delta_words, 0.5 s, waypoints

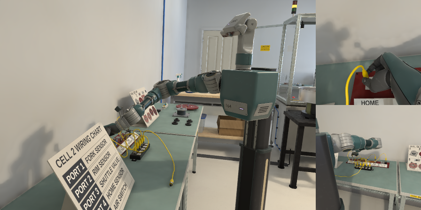R -286 430 1186, -33 70 -64, -88 2 48, 0, tips 17 37 124, 16 59 125, 6 45 63, -10 43 56, -22 41 51. Base. Camera 535, 1 18 98, 100 -3 0

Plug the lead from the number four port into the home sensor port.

R right 4 down 17 near 1 tipaway 0 close 1t502534482i507465480m500500500r500500499l500500500 B500500501
